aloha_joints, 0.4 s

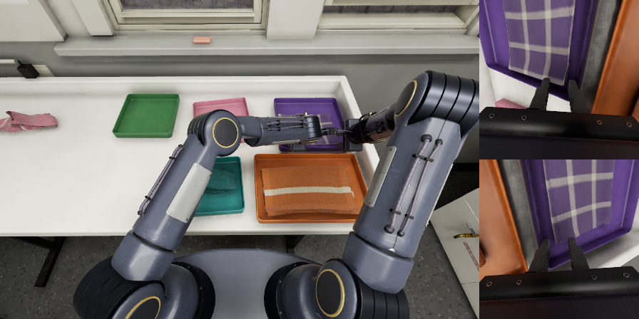R joints 7 48 -26 89 -122 -15 12, 599 -391 61, 52 0 -86, 86 0 52, 28. L joints -30 85 25 53 -81 56 -9, 599 -200 61, 52 1 -85, -85 0 -52, 29. Torso joints 598. Base. Head 0 56. Camera 45 -2 749, 56 0 -83, 0 -100 0
[-0.521, 1.487, 0.432, 0.920, -1.410, 0.970, -0.163, 0.26, 0.125, 0.834, -0.460, 1.559, -2.130, -0.270, 0.216, 0.26, 0.598, 0.000, 0.000, 0.000, 0.001, 0.979]

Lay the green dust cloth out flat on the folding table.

[-0.524, 1.427, 0.466, 0.954, -1.390, 1.020, -0.182, 0.23, 0.040, 0.772, -0.555, 1.596, -2.172, -0.323, 0.282, 0.23, 0.596, 0.000, 0.000, 0.000, 0.000, 0.979]
